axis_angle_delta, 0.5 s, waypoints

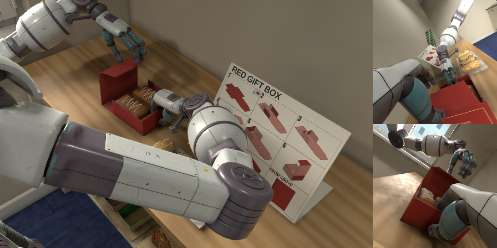R 590 -49 42, 8 43 -90, 17 88 43, 8, tips 21 38 153, 30 65 154, 6 68 154. L 631 129 189, 4 -34 -94, -11 93 -34, 70, tips 23 -18 153, 30 -108 155, 6 -109 154. Base. Camera -119 -759 938, 56 46 -68, 64 -77 0

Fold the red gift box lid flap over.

right position: 0.1 0.1 0.1; rotation: 0.99 -0.15 -0.04 0.3; gripper: 0.0; thumb: 0.3 1.2 -0.3; index: 0.0 -0.6 -0.2; middle: 0.0 -0.2 -0.1
left position: 0.1 0.0 -0.7; rotation: -1.00 -0.02 -0.05 0.9; gripper: 9.1; thumb: -0.2 2.1 -0.1; index: 0.0 0.0 0.0; middle: 0.0 0.0 0.0
base: 0.0 0.0 0.0
